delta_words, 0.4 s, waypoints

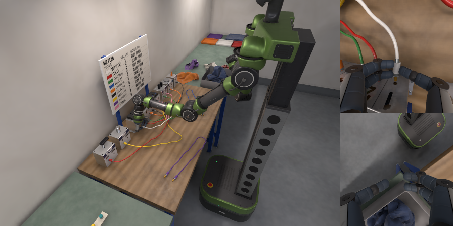R 574 867 1515, 8 99 -15, -86 0 -51, 27, tips 0 -22 129, 12 21 131, -12 21 130. L -217 930 1016, 12 97 23, -44 26 -86, 7, tips 0 12 128, 12 -12 130, -12 -12 130. Base. Camera 969, -2 62 78, 100 3 0

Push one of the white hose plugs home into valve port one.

R right 0 open 1t500500500i500500500m500500500 L left 16 down 3 away 8 tipaway 0 close 7t500489494i500511493m500510494 B500500500
